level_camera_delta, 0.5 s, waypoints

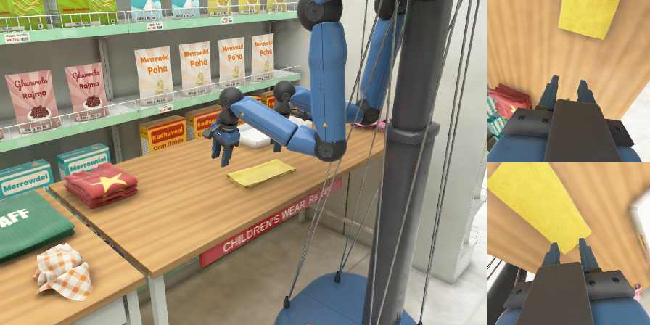R 112 538 1407, -9 96 27, -19 -28 94, 40. L -85 521 1240, -20 96 22, 64 30 -71, 40. Base. Camera 1454, -1 40 92, 100 1 0

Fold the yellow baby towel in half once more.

R434509458488566502504 L444491449497494497500 B500500500
